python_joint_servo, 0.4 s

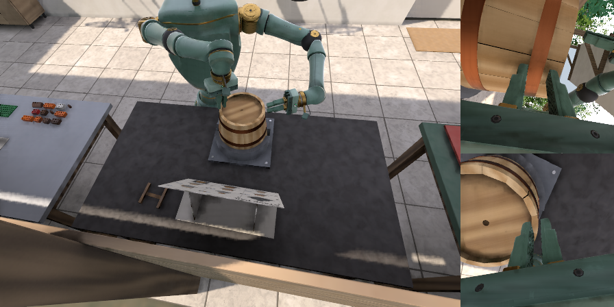R joints 118 -23 -91 19 147 -133 71, 577 61 314, 3 -9 -100, 34 -93 10, 11. L joints 76 66 -81 80 -32 82 -37, 524 269 207, 9 -99 -11, 1 -11 99, 25. Torso joints 269. Base. Camera 1195 76 943, -53 0 -85, 10 99 -6
right.servo_j([2.065, -0.402, -1.586, 0.338, 2.560, -2.319, 1.242])
right.gripper.move(0.011)
left.servo_j([1.335, 1.148, -1.421, 1.391, -0.564, 1.438, -0.652])
left.gripper.move(0.025)
torso.move(0.269)
base.move(0.000, 0.000, 0.000)

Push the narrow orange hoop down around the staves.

right.servo_j([2.102, -0.277, -1.533, 0.469, 2.619, -2.378, 1.264])
right.gripper.move(0.060)
left.servo_j([1.381, 1.282, -1.394, 1.406, -0.626, 1.592, -0.646])
left.gripper.move(0.060)
